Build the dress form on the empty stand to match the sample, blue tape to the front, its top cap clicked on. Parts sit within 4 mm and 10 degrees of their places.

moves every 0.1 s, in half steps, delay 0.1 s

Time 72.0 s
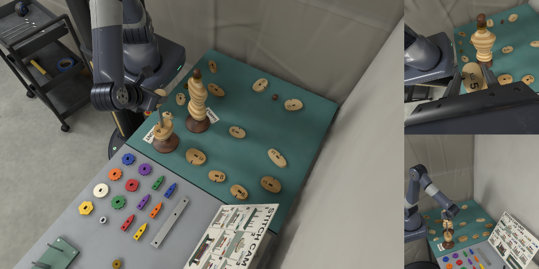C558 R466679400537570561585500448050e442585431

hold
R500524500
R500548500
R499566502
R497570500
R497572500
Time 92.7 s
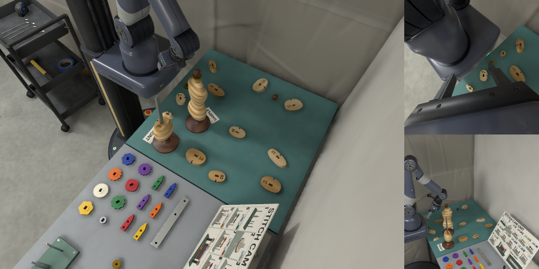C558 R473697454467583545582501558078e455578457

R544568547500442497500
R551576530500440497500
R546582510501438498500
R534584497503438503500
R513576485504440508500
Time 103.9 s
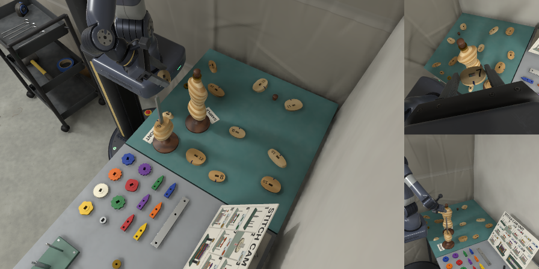C558 R471671410569572504506501400061e441576472

R480490449498562499500
R481496458498560499500
R481500463498554499500
R485506471498542499500
R489512483498530499500
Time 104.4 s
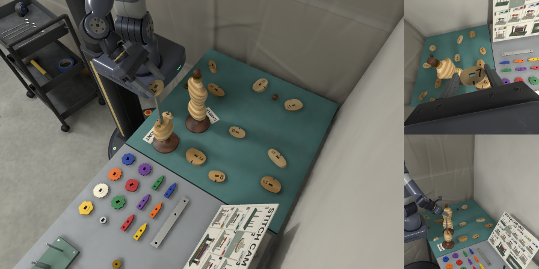C558 R466670399563571469456500410061e443577482

R493514489500518500500
R497514495500510500500
R498512496499504502500
R498508499
R500504500
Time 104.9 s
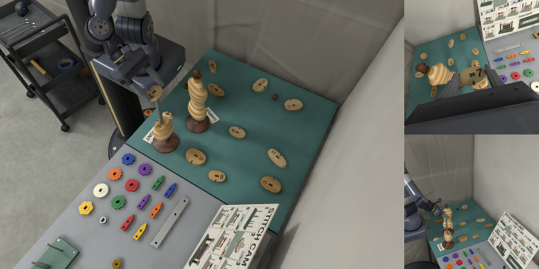C558 R465673397560571463447500415061e443577482

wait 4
R503500500
hold
hold
hold
R503506500
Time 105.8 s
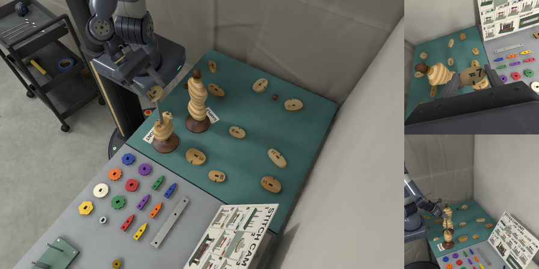C558 R465674397560571463447500415061e443577482

R506512500
R506516500
R501518498
R498518499500502500500
R500516500
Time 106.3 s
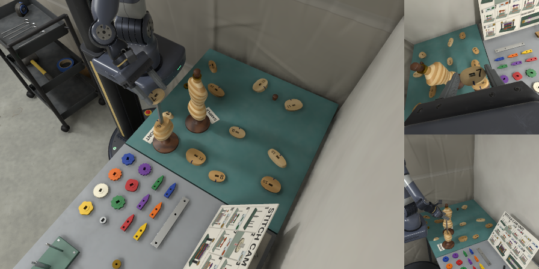C558 R466678397560571462447500415061e442577477

R500510500
hold
hold
R500524500
R500552500
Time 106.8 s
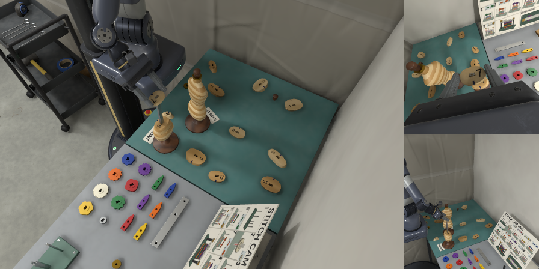C558 R466681397560571462447500415061e441577474

R498570499
R498576499
R500580500
R502580501
R499574502
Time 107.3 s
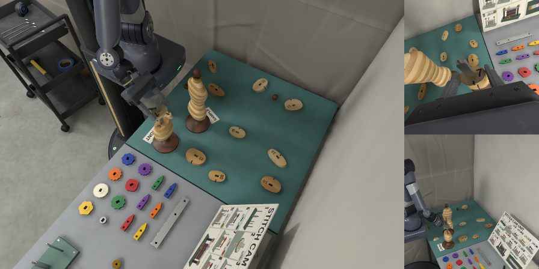C558 R466702397560571462447500415061e436580445

R499564502
R500546500
R500528500
R500512500
R500506500500500500514
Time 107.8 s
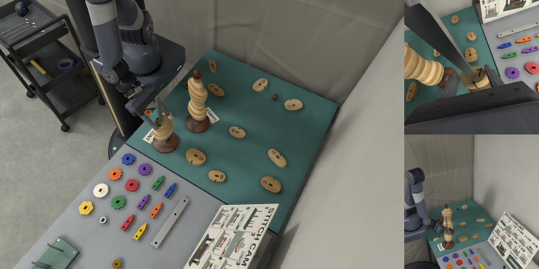C558 R466713397560571462447500415061e432587427

hold
hold
hold
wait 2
R489490504500498500500
R479478506500494500500
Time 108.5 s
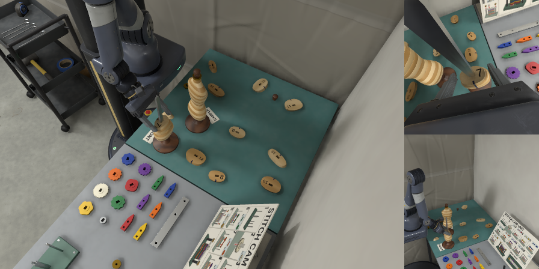C558 R465712397560571463447500415075e432587428

R467472498500486500500
R462476486502476501500
R461484462502462501500
R468490439500450503500
R493500418502444504500
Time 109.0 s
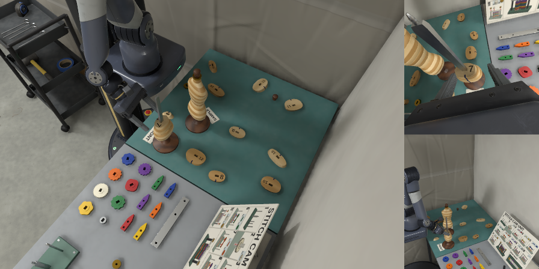C558 R456707390567571481473500404075e427587430

R522506403502444504500
R547508398500452506500
R564506402499458504500
R581506411497462503500
R593508418497462503500
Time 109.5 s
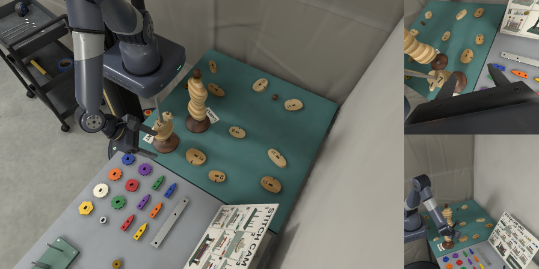C558 R466708366566574510514501401075e435599409

R599514432497456503500
R604524449499450502500
R605534469497442500500
R601542489496436502500
R591548507496436502500
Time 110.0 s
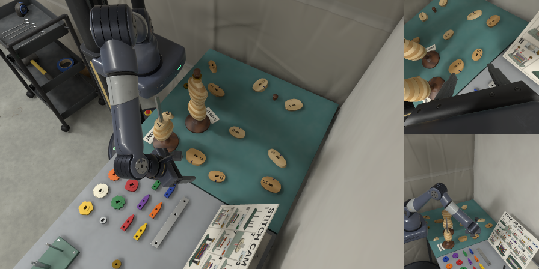C558 R494715352552576538559501419075e455620393

R581554519497436500500
R566558527498438499500
R554560532498442499500
R535554530497456500500
R521546525499468502500
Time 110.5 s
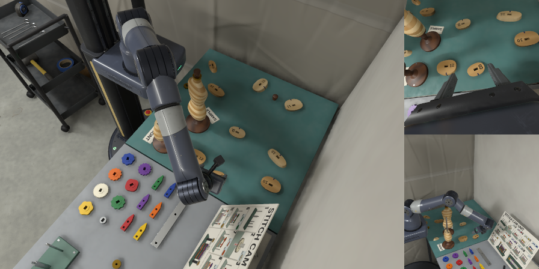C558 R513731358522577559593500464075e474641389

R510532516500482500500
R502524510
R499514504
R499508502500500500500
R499504502
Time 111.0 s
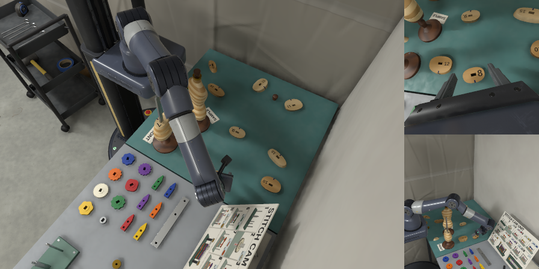C558 R515738360515578561597500475075e477646389

hold
hold
hold
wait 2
R497496503
hold
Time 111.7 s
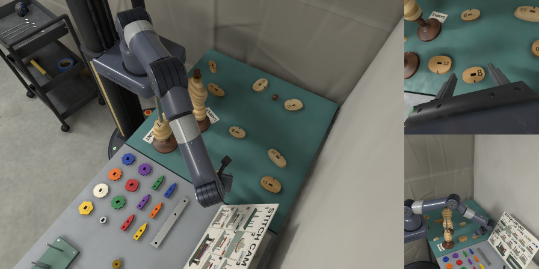C558 R514739361515578561597500475075e477646389

hold
hold
R499518507
R499536510500502500500
R499536507
R499526502
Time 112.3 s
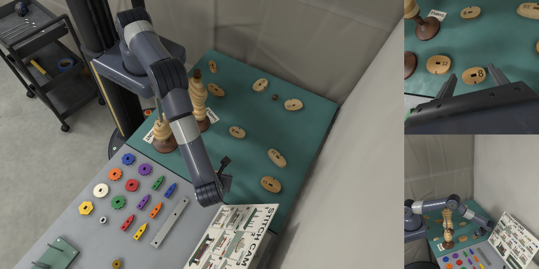C558 R514744362516577561597501475075e477649388

R497516500
R497508500
R499502502
hold
R499498502498500499481
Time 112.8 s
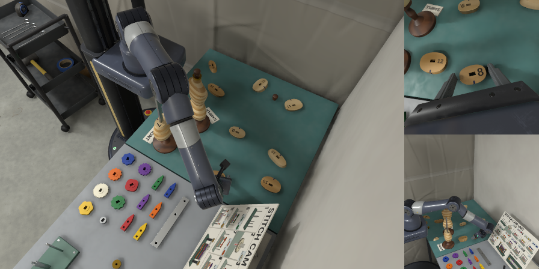C558 R514747362516577561597501475075e477651388

R499498502
hold
hold
R499496502
R499480504
